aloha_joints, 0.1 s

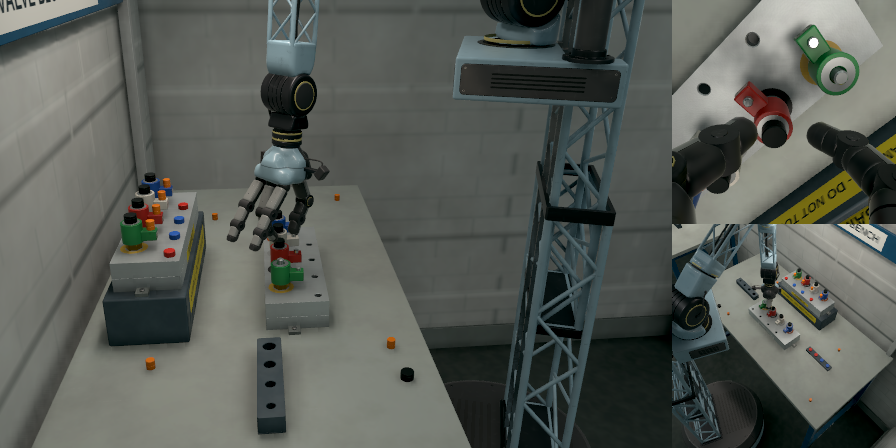R joints -30 52 4 123 -31 1 -2, 494 300 162, 4 8 -100, 43 90 9, 38, tips 0 -33 176, 30 110 169, 0 28 178, -30 112 167. Torso joints 828. Base. Camera 123 1445 684, 20 -90 -39, -97 -23 1
[-0.518, 0.907, 0.072, 2.141, -0.537, 0.021, -0.029, 0.25, 0.000, -0.033, 0.176, 0.030, 0.110, 0.169, 0.000, 0.028, 0.178, -0.030, 0.112, 0.167, 0.828, 0.000, 0.000, 0.000]

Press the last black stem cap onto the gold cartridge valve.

[-0.637, 0.903, 0.049, 2.167, -0.483, 0.005, 0.024, 0.24, 0.000, -0.032, 0.175, 0.030, 0.122, 0.160, 0.000, 0.029, 0.178, -0.030, 0.124, 0.158, 0.828, 0.000, 0.000, 0.000]
